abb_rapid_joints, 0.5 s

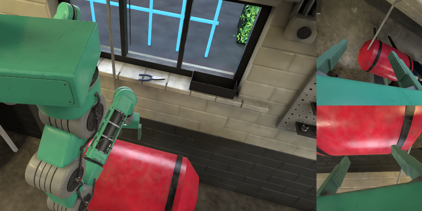R joints 19 -43 30 121 127 139 108, 244 -321 55, 0 0 -100, 0 100 0, 104. L joints -28 61 -24 81 106 164 134, 546 -57 217, 0 0 -100, 0 -100 0, 104. Torso joints 639. Base. Camera -376 -421 937, 68 -3 -73, 3 -100 7
T_ROB_R: MoveAbsJ [19.1,-43.2,30.0,121.4,127.0,138.6,108.0], vmax, fine, tool0;
T_ROB_R: g_MoveTo 104.0;
T_ROB_L: MoveAbsJ [-28.1,61.2,-23.7,80.7,106.2,163.5,134.3], vmax, fine, tool0;
T_ROB_L: g_MoveTo 104.0;
Set_torso [639.0];
Set_base [0.0,0.0,0.0];

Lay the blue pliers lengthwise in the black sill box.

T_ROB_R: MoveAbsJ [19.0,-43.2,30.0,121.5,127.2,138.6,108.1], vmax, fine, tool0;
T_ROB_L: MoveAbsJ [-28.1,61.3,-23.8,80.5,105.9,163.7,134.1], vmax, fine, tool0;
Set_base [106.0,-56.8,16.1];
